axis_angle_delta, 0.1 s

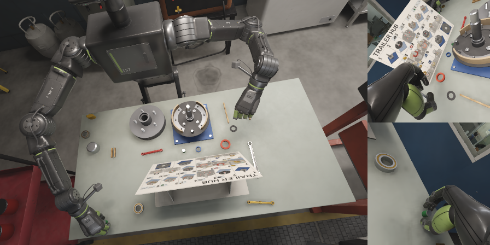R 671 -264 868, 7 -10 -99, 87 50 1, 23, tips 15 27 124, 24 65 126, 6 65 126, -10 40 66, -22 40 59. L 323 397 1015, 0 1 -100, -76 64 0, 8, tips 18 -31 106, 18 -63 108, 7 -43 74, -10 -40 66, -22 -39 60. Base. Camera 659 194 1761, -41 -5 -91, 13 98 -11

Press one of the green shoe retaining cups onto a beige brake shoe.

right position: 0.0 0.0 0.0; gripper: 1.4; thumb: 0.0 0.4 0.0; index: 0.0 -0.6 0.0; middle: 0.0 -0.6 0.0; ring: 0.0 0.0 0.0; little: 0.0 0.0 0.0
left position: 0.0 0.0 0.0; gripper: 0.7; thumb: 0.0 0.0 0.0; index: 0.0 0.1 0.0; middle: 0.0 0.0 0.0; ring: 0.0 0.0 0.0; little: 0.1 0.0 -0.1
base: 0.0 0.0 0.0
